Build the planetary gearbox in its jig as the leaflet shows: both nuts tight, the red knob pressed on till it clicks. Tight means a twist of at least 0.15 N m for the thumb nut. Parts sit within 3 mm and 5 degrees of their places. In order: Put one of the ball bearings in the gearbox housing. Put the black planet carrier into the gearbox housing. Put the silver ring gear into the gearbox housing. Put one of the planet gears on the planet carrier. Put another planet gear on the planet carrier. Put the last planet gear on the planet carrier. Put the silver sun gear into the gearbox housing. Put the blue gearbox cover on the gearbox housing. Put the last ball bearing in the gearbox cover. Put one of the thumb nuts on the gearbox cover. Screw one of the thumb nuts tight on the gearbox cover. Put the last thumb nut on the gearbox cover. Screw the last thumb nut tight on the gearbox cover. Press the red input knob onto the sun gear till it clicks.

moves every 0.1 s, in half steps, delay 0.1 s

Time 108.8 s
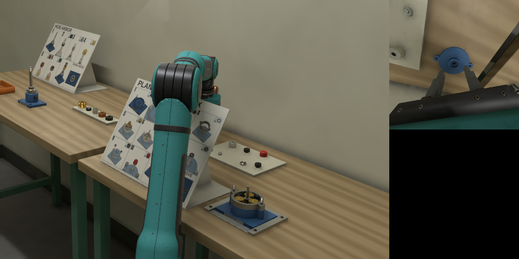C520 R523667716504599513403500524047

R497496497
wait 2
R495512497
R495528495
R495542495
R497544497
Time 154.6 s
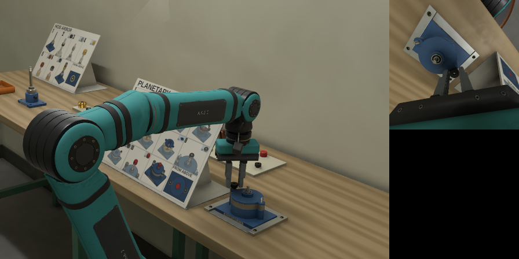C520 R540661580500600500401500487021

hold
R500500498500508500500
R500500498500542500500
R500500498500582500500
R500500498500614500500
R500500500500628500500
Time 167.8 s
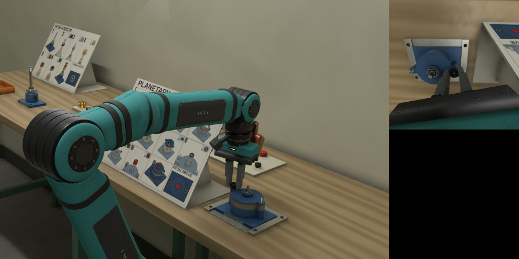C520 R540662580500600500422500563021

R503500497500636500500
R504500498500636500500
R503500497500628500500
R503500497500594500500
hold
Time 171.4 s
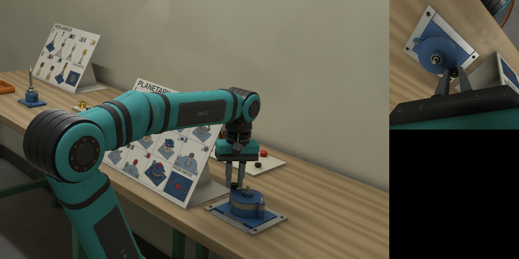C520 R540662580500600500401500489021

R502500498500614500500
R502500500500630500500
R502500500500634500500
R502500499500636500500
R502500499500636500500
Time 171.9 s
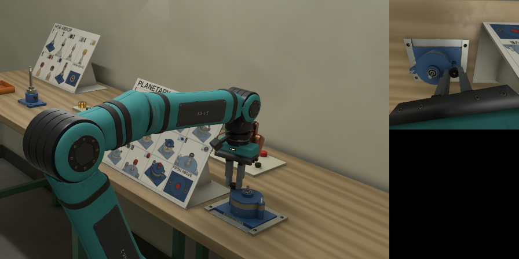C520 R540662580499600500422500563021

R503500497499636499500
R504500498498636499500
R503500497498628499500
R503500497500594500500
hold
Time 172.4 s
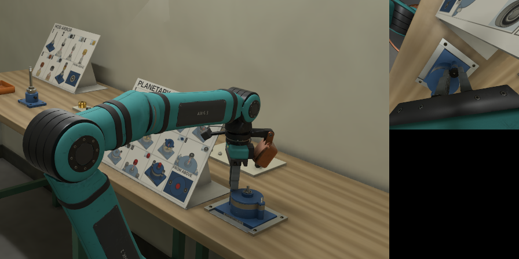C520 R540662580499600500503500600021

hold
hold
hold
hold
R504500497500500498510
R504500497500500498506
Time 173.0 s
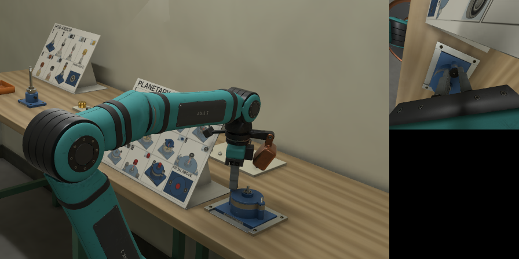C520 R540662580499600501518500598021

hold
R502498498
R502498498500478500500
R500498498500438500500
R500498500500400500500
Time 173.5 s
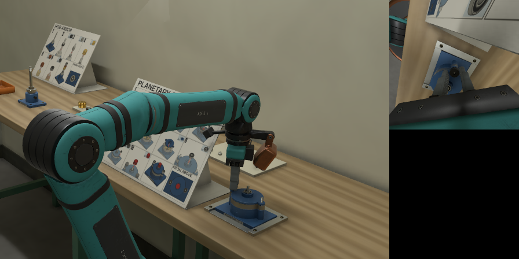C520 R540662580500600500516500599027

R500498500500376500500
R502498498500368500500
R501498498500366500500
R501500498500366500500
R501500498500366500500
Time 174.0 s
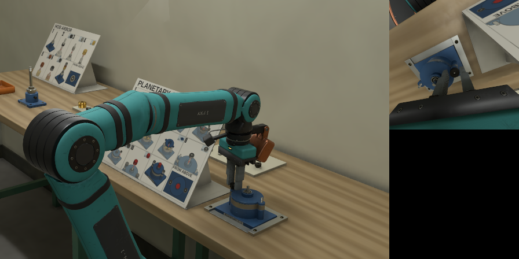C520 R540662580500600500441500581027

R501500499500366500500
R502498499500366500500
R500498500500388500500
R500498498500428500500
hold
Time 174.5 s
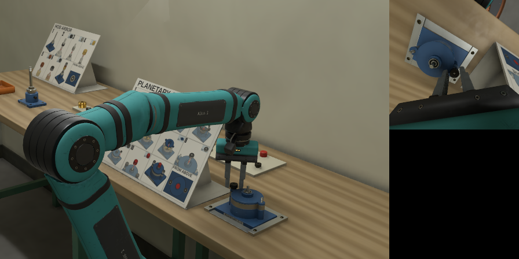C520 R540662580500600500400500502027

hold
hold
hold
R502498500500500500486
hold
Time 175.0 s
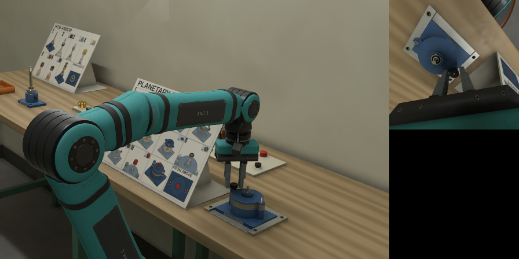C520 R540662580500600500401500487027

hold
hold
R502498500500508500500
R502498500500542500500
R502498500502582500500
R502498500502614500500
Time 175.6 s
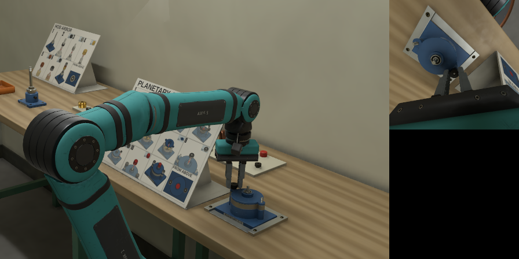C520 R540662580500600500400500492021

R502498500502630500500
R502498500500634500500
R502498499500636500500
R502498499500636500500
R504498499500636500500
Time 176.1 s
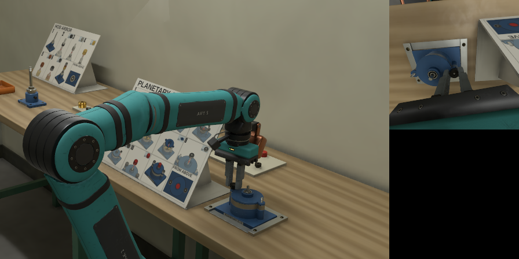C520 R540662580500600500428500570021

R504498498500636500500
R503498497500630500500
R505498497500594498500
R504498498500554498500
hold
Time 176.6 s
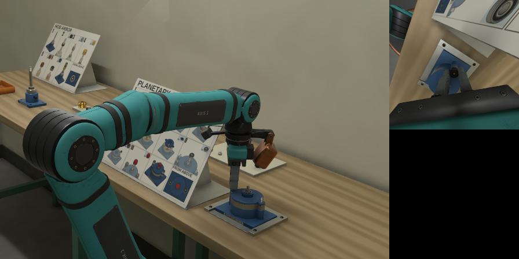C520 R540662580499600500509500600021

hold
hold
hold
R504498497500500500510
R504498497500500500506
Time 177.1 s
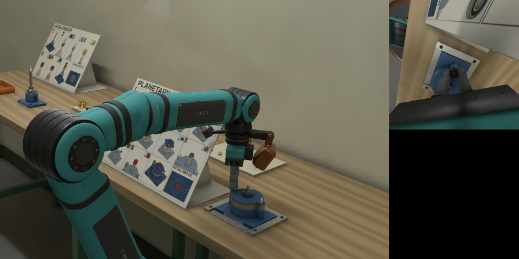C520 R540662580500600500518500598021

hold
R502500498
R502500498500478498500
R502500498500438498500
R500498498500400500500
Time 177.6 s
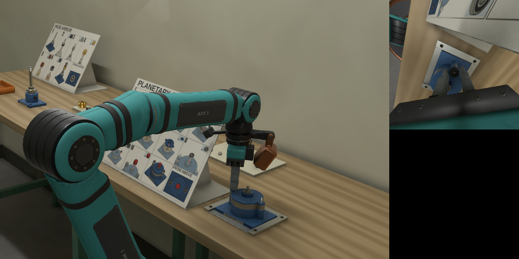C520 R540662580500600500513500599027

R500498498500376500500
R500498500500368500500
R501498498500366500500
R501498498500366500500
R501498498500366500500
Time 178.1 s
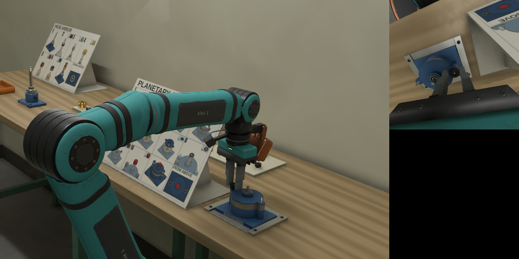C520 R540662580500600500434500575027

R501500499501366501500
R502500499501366502500
R502500499500388500500
R500498500500428500500
hold
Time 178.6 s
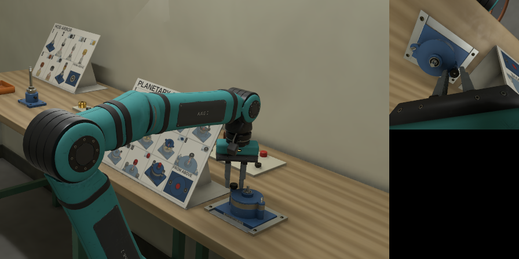C520 R540662580500600500400500496027

R500498498
hold
hold
R500500498500500500486
hold
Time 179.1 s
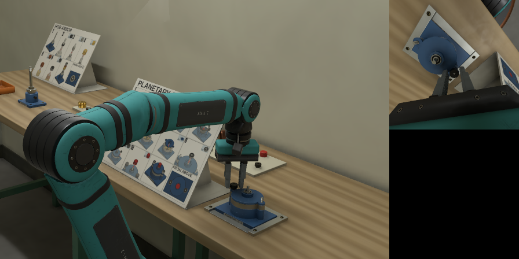C520 R540662580500600500401500487026

hold
hold
R502498500500508500500
R502498500500542500500
R502500500500582500500
R502500500500614500500
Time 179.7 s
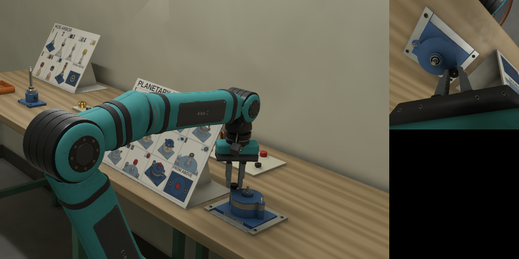C520 R540662580500600500400500498021

R502500500500630500500
R502500500500634500500
R502500499500636500500
R502500499500636500500
R504498499500636500500
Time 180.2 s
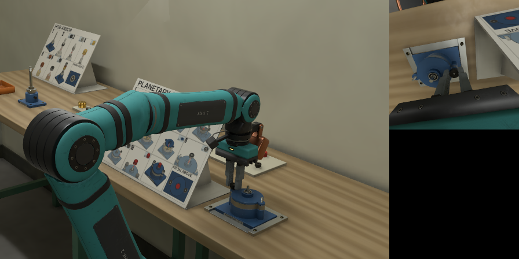C520 R540662580500600500435500576021

R504500498500636500500
R503500497500628500500
R503500497500594498500
hold
hold
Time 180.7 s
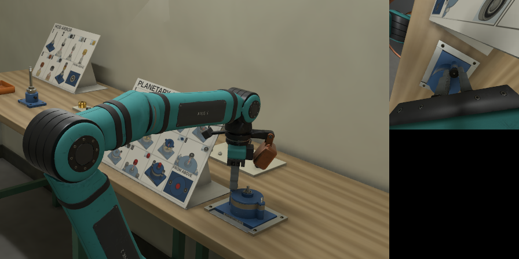C520 R540662580499600500513500599021

R504498497
hold
hold
R504498497500502500510
R504498497500502500506
hold
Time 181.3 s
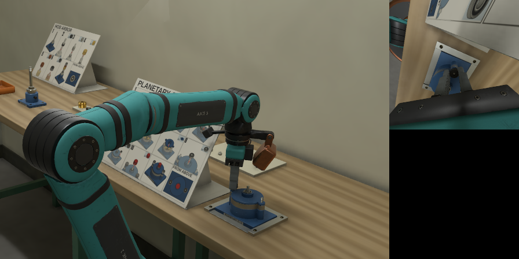C520 R540662580500600501518500598024

R502500498
R502500498500476500500
R502500498500436500500
R500498498500398500500
R500498500500378498500
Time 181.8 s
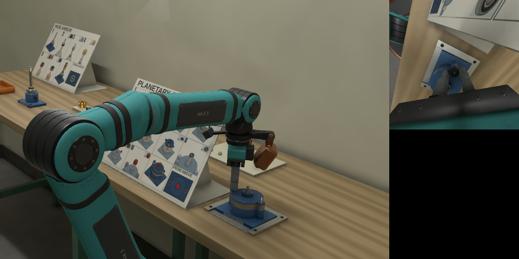C520 R540662580500600500507500600027

R500498500500370498500
R501498498500366500500
R501498498500366500500
R501498498500366500500
R501500499500366500500
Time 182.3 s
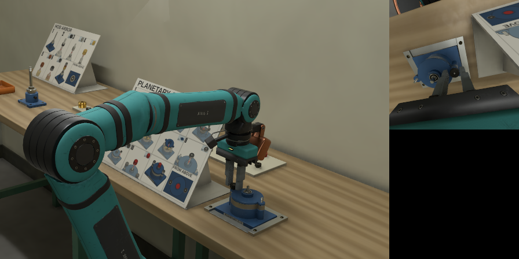C520 R540662580500600500427500568027

R502500499500366500500
R502500499500388500500
R500498498500428502500
R500498498
hold
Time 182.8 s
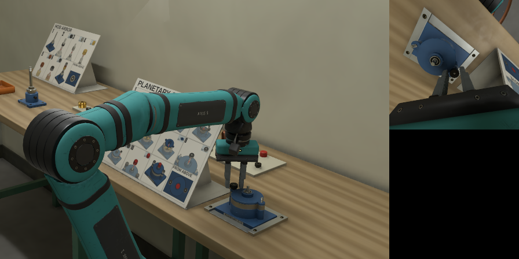C520 R540662580500600500400500492027

R502498500500498500500
hold
R500500498500500500486
R500500498
hold
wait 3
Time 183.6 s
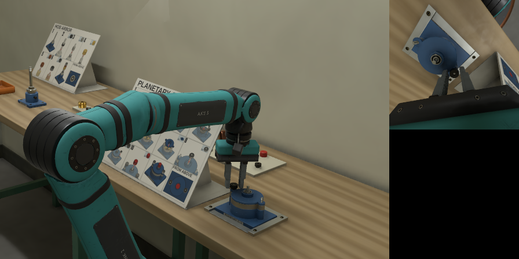C520 R540662580500600500401500487027

hold
hold
R500498498500506500500
R500498498500542500500
R500498498500582500500
R500498498500614500500
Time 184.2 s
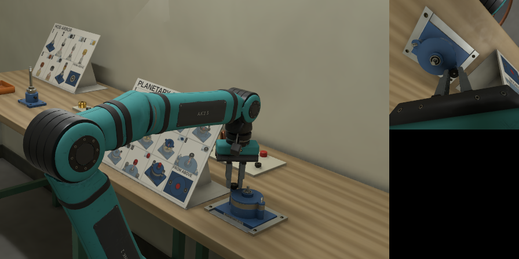C520 R540662580500600500400500498021

R502498498500628500500
R502498500500632500500
R502498499500634500500
R502498499500634500500
R501498499500636500500
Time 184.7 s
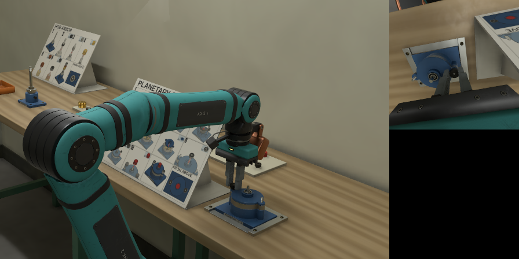C520 R540662580500600500435500576021

R504498498500636500500
R503498497500628500500
R503498497500592500500
hold
R504498498498520498500
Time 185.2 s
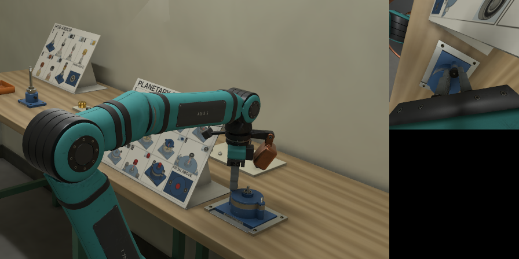C520 R540662580499600501514499599021

hold
hold
R504498497500500500500
hold
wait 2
R504498497500498500510
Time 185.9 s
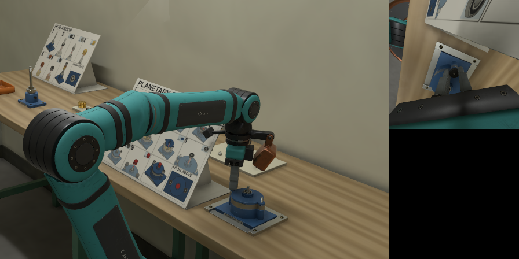C520 R540662580500600500519500598021

R504498497500498500506
hold
hold
R500498498500478498500
R500500498500438498500
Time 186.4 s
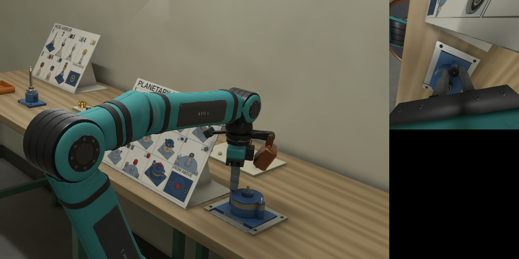C520 R540662580500600500518500598027

R500500498500400500500
R500500498500376500500
R502498498500368500500
R501498498500366500500
R501498498500366500500
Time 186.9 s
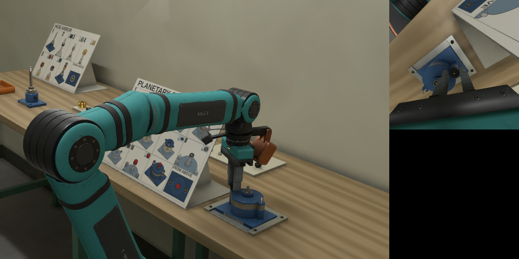C520 R540662580500600500457500590027

R500498500500366500500
R501498499501366501500
R502498499501366502500
R502500499500388500500
R500500500500428500500
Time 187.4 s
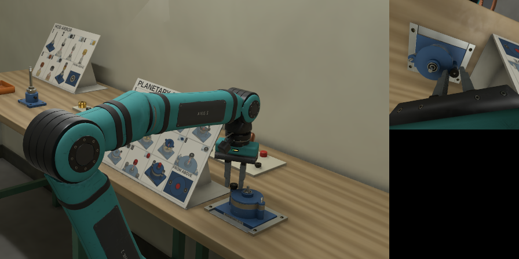C520 R540662580500600500402500519027

R500500498500466500500
R500498498
hold
hold
R502498498500500500486
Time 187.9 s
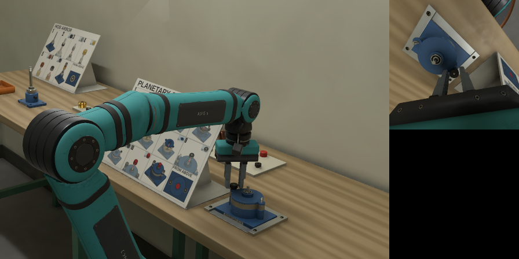C520 R540662580500600500401500487027

hold
hold
hold
R500498500500508500500
R500500500500542500500
R500500500500582500500
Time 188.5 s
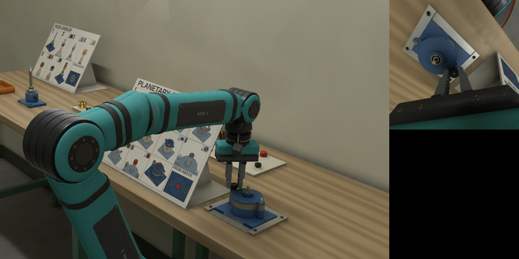C520 R540662580500600500401500488021

R500500500500614500500
R502500500500628500500
R502500500500632500500
R502500499500634500500
R502500499500634500500
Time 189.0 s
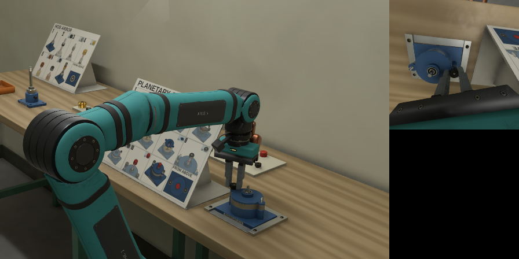C520 R540662580500600500417500556021

R501500499500634500500
R504500498500634500500
R503500497500628500500
R503500497500594500500
hold
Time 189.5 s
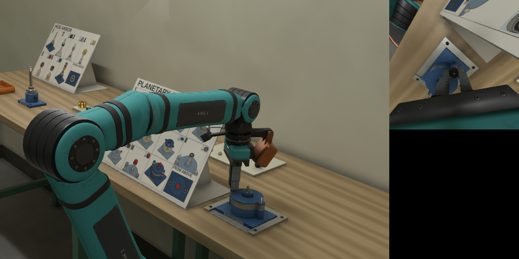C520 R540662580499600500495500600021

hold
hold
hold
hold
R504498497500500498510
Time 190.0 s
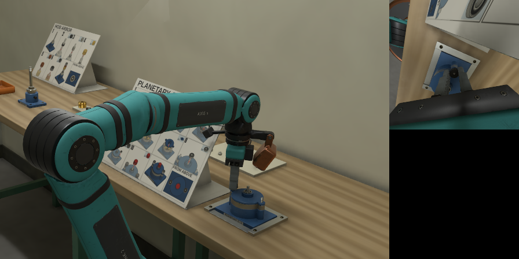C520 R540662580499600500518500598021

R504498497500500498506
hold
R502500498
R500500498500478500500
R500500498500438500500
